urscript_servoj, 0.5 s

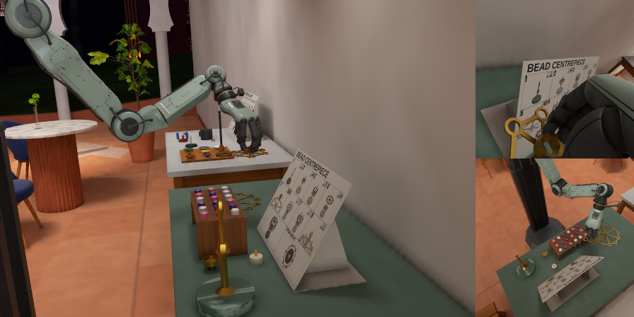R joints -15 30 87 -40 -103 63, 699 38 275, 3 -4 -100, 47 -88 5, 27, tips 20 32 148, 31 78 150, 8 78 149, -13 51 67. Torso joints 730. Camera 400 -1418 594, 17 96 -23, 98 -19 -5
servoj([-0.2659, 0.5290, 1.5256, -0.6932, -1.8039, 1.0970])
rq_move(195)
set_thumb([0.020, 0.032, 0.148])
set_index([0.031, 0.078, 0.150])
set_middle([0.008, 0.078, 0.149])
set_ring([-0.013, 0.051, 0.067])
set_torso([0.730])

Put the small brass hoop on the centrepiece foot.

servoj([-0.1368, 0.4129, 1.8192, -0.6835, -1.8824, 0.8993])
rq_move(227)
set_thumb([0.023, 0.050, 0.144])
set_index([0.029, 0.068, 0.147])
set_middle([0.008, 0.071, 0.147])
set_ring([-0.013, 0.050, 0.068])
